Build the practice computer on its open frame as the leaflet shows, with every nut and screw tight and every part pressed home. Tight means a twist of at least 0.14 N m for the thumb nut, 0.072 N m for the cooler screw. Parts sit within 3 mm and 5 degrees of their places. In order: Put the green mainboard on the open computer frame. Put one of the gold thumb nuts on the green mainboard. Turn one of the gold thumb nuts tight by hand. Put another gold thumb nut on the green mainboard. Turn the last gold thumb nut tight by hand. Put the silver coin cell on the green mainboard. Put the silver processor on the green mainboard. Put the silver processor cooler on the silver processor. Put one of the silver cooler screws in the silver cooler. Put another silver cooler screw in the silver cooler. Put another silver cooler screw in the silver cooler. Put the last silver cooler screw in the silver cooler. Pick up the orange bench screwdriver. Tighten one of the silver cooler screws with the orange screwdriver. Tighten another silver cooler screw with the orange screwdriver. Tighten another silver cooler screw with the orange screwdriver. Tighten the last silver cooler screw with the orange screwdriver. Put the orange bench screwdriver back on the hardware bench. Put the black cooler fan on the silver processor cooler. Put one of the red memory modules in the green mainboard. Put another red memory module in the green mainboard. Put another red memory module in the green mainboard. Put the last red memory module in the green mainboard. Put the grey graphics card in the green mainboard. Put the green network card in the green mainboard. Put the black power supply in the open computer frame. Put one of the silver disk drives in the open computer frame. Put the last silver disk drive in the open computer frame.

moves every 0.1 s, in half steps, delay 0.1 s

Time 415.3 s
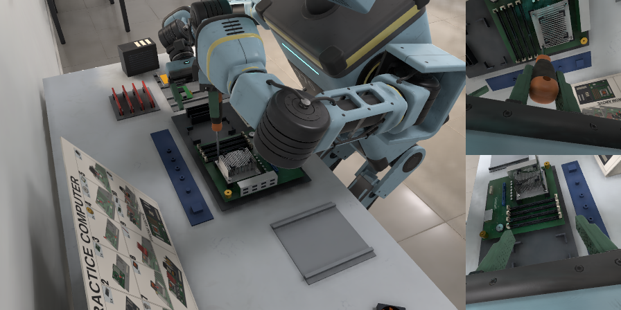C542 R469654472533557425408500460090e472637586 L483635435499600499507499400032e516593368

L500502500500412500500
L500498500500412500500
L500498500500410500500e505480501
L500498500500410500500
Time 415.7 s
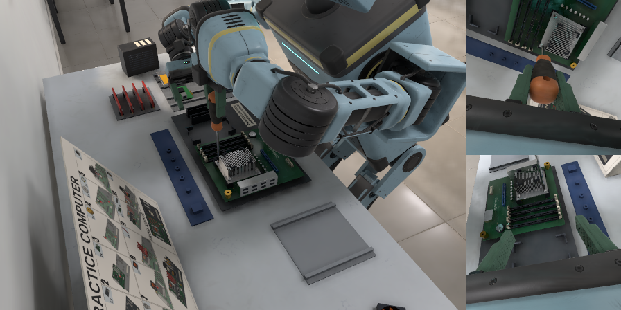C542 R469655472533557425408500460090e472637586 L483635435500600499568499427032e518589368

L500500500500412500500e508478502
L499500498500412500500
L499498498500410500500
L499498503498410501500
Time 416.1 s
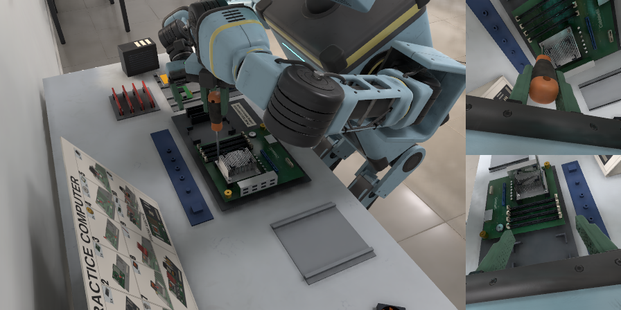C542 R469655472533557425408500460090e472637586 L483635435501600499599499486032e519585368

L500500504498410501500
L503500501501410502500
L500500500500410500500
L499498498500410500500e509476504
